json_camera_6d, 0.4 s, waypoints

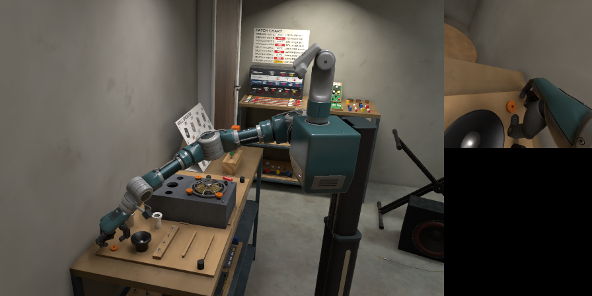R -386 341 1283, -13 86 49, -80 20 -56, 25, tips 17 19 107, 16 74 108, 7 44 74, -10 40 66, -21 40 59. Base. Camera 836, 2 -93 -37
{"arm": {"position": [-0.386, 0.341, 1.283], "rotation": [0.584, 0.468, -0.664, -0.802, 0.202, -0.562], "gripper": 0.025, "thumb": [0.017, 0.019, 0.107], "index": [0.016, 0.074, 0.108], "middle": [0.007, 0.044, 0.074], "ring": [-0.010, 0.040, 0.066], "little": [-0.021, 0.040, 0.059]}, "base": [0.000, 0.000, 0.000]}

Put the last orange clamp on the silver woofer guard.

{"arm": {"position": [-0.387, 0.362, 1.291], "rotation": [0.584, 0.467, -0.664, -0.802, 0.202, -0.562], "gripper": 0.025, "thumb": [0.017, 0.019, 0.107], "index": [0.016, 0.074, 0.108], "middle": [0.007, 0.044, 0.074], "ring": [-0.010, 0.040, 0.066], "little": [-0.022, 0.040, 0.059]}, "base": [0.000, 0.000, 0.000]}
